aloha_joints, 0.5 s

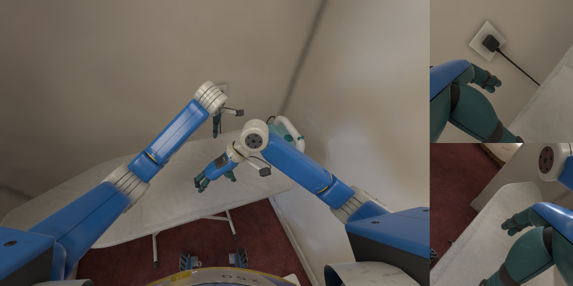R joints 27 33 -37 120 72 -85 -40, 381 -33 1016, 0 1 -100, -23 97 1, 96, tips 15 -12 123, 21 106 124, 4 106 125. L joints 45 8 -34 92 8 -96 46, 612 -35 1068, 0 1 -100, -100 0 0, 96, tips 15 12 123, 21 -106 124, 4 -106 125. Torso joints 757. Base. Head -3 51. Camera 132 -17 1542, 63 -2 -78, -5 -100 -1
[0.791, 0.141, -0.593, 1.614, 0.133, -1.669, 0.809, 1.00, 0.015, 0.012, 0.123, 0.021, -0.106, 0.124, 0.004, -0.106, 0.125, 0.477, 0.583, -0.649, 2.091, 1.259, -1.483, -0.690, 1.00, 0.015, -0.012, 0.123, 0.021, 0.106, 0.124, 0.004, 0.106, 0.125, 0.757, 0.000, 0.000, 0.000, -0.050, 0.887]

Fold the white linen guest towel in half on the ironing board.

[0.794, 0.137, -0.595, 1.607, 0.131, -1.667, 0.811, 1.00, 0.015, 0.012, 0.123, 0.021, -0.106, 0.124, 0.004, -0.106, 0.125, 0.474, 0.587, -0.646, 2.092, 1.262, -1.482, -0.695, 1.00, 0.015, -0.012, 0.123, 0.021, 0.106, 0.124, 0.004, 0.106, 0.125, 0.757, 0.000, 0.001, 0.000, -0.049, 0.887]
